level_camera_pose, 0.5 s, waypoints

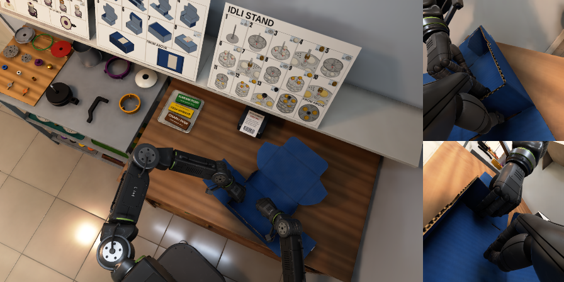R 198 1290 195, -10 99 14, -58 -17 80, 0, tips 10 41 102, 15 39 104, 3 40 104, -11 42 102, -23 44 92. L 100 1299 239, 0 100 0, -81 0 58, 0, tips 13 -34 104, 19 -42 104, 7 -45 105, -10 -37 99, -23 -41 92. Base. Camera 2122, 0 93 36, 100 0 0
R549822299490599514442483580000t500500500i500500500m500500500r500500500l500500500 L525825310500600500419500558000t500500500i500500500m500500500r500500500l500500500 B500500500

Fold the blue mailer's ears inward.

R569802292499599514439489578014t503483503i502517501m500514501r500513500l500513500 L525826310500600500419500558000t506464477i497517491m498512494r501501501l500499500
